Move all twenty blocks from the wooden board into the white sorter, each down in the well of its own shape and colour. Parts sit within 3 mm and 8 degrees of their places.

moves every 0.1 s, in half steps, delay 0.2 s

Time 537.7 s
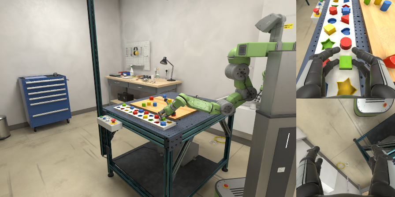C515 R775613637500600500401500488126t518426647i518574647m482574647r482426647e753574568 L526621559450566556574500567029t518523647i518478646m482476647r482524647e632595528

Lt500508500i500492500m500492500r500508500
Lr500509499
Li500495500m500496500r500505500
Lr500501500
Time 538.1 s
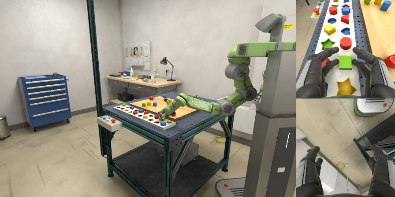C515 R775613637500600500401500488126t518426647i518574647m482574647r482426647e753574568 L526621559450566556574500567036t518526647i518474646m482473647r482526647e632595528

hold
L501498498
L501488498
L501476498
L503462500498502499500
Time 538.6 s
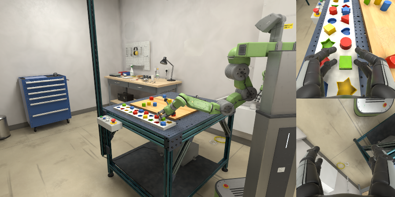C515 R775613637500600500401500488126t518426647i518574647m482574647r482426647e753574568 L526621559450566556574500567045t518531647i518469646m482469647r482531647e632595528

L504452501497506498500
L509456507494514495500
L518466516487522490500
L526482525478534485500
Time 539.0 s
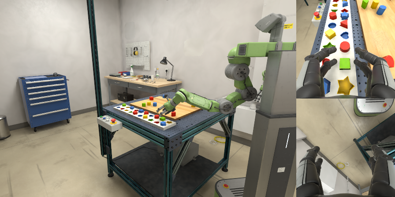C515 R775613637500600500401500488126t518426647i518574647m482574647r482426647e753574568 L527613559452568556576501565046t518531647i518469646m482469647r482531647e631592528

L532494533471546482500
L539502538468552482500
L540502539464554484500
L543502539460556489500
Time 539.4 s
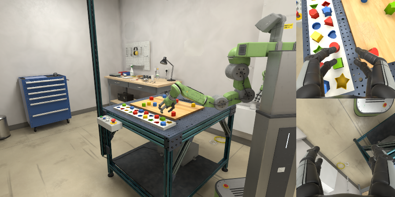C515 R775613637500600500401500488126t518426647i518574647m482574647r482426647e753574568 L533611566475581553591501541046t518531647i518469646m482469647r482531647e623586530

L543502539461556492500
L543502539460556496500
L541500538462554500500
L538500533466548504500
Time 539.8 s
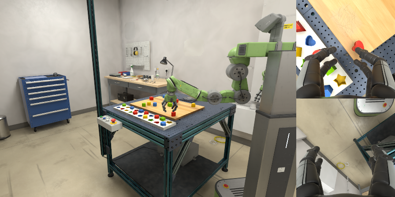C515 R775613637500600500401500488126t518426647i518574647m482574647r482426647e753574568 L543612574499595532600500502046t518531647i518469646m482469647r482531647e615578536

L532500528472540506500
L522502517481528505500
L514504508488518503500
L508504503
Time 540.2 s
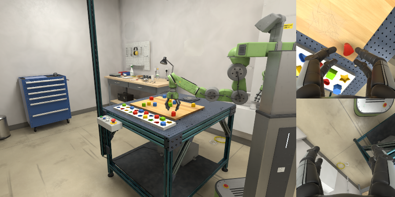C515 R775613638500600500401500488126t518426647i518574647m482574647r482426647e753574568 L550613580502600507594500467046t518531647i518469646m482469647r482531647e615574544

hold
L501498498500500500500
L501498498
hold
hold
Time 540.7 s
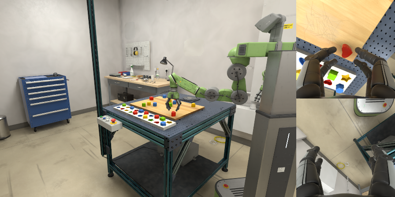C515 R775613637500600500401500488126t518426647i518574647m482574647r482426647e753574568 L551613581502600505593500464046t518531647i518469646m482469647r482531647e615574545

hold
L501512498
L501526498500498500500
L502530497
L501526498
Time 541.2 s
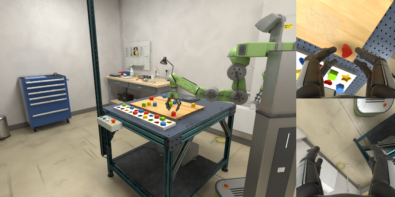C515 R775613637500600500401500488126t518426647i518574647m482574647r482426647e753574568 L551615581502600505593500464046t518531647i518469646m482469647r482531647e616576545

L501520498
L501512498502500501500t500497500i500503500m500503500r500497500
L501506498t500491500i500508500m500509500r500492500
L501502498t500487500i500512500m500512500r500488500
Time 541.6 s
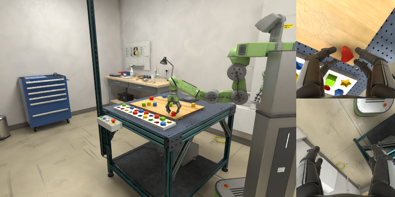C515 R775613637500600500401500488126t518426647i518574647m482574647r482426647e753574568 L551620581502600504593500464046t518531647i518469646m482469647r482531647e616579545

Lt500489500i500512500m500512500r500488500
Lt500496499i500505499m500505499r500494499
L501500498t500498500i500501500m500502500r500498500
Li500501500m500502500r500498500
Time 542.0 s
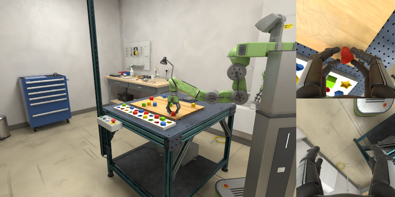C515 R775613637500600500401500488126t518426647i518574647m482574647r482426647e753574568 L551621581502600505593500464023t518518647i518480647m482480647r482520647e616580544

Lt500495499i500506499m500507499r500494499
Lm500506498r500495498
Lr500495498
hold
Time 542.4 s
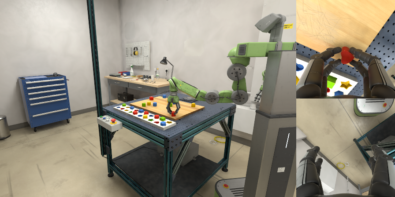C515 R775613637500600500401500488126t518426647i518574647m482574647r482426647e753574568 L551621581502600505593500464017t519516647i518483646m482484647r482517647e616580544

L501496498
L501488498
L501476496500498500500
L493462489500492500500
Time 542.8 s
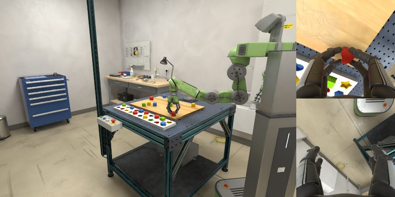C515 R775613637500600500401500488126t518426647i518574647m482574647r482426647e753574568 L551621581502600505593500464016t519516646i518483646m482484646r482516646e616579544

L482454478500484500500
L463456460500468500500r500495499
L447466445500452500500t500496499i500505499m500505499
L429482429500436500500
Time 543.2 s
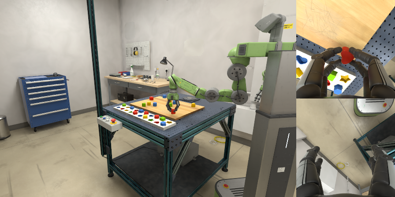C515 R775613637500600500401500488126t518426647i518574647m482574647r482426647e753574568 L548613578501600505596500473016t519516646i518483646m482484646r482516646e614573544

L419494418500428500500i500506498r500494498
L416502413500424500500t500497499i500505498r500495498
L417506414500424503500t500498499i500504499m500503499r500497499
L424516422500432503500t499499499i500502499m500502499r500498499
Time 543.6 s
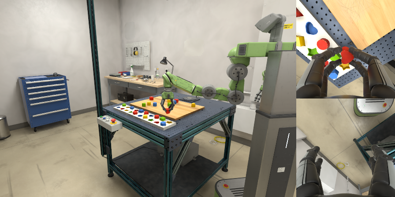C515 R775613637500600500401500488126t518426647i518574647m482574647r482426647e753574568 L533610563500600505598499520015t519515646i518483646m482484647r482516646e603567540

L437522435499444504500m500501499
L458526454498460503500i500502499
L474528472499474502500t500497499i500505498m500505498r500495498
L490524487500488503500t500496499i500506498m500506498r500494498
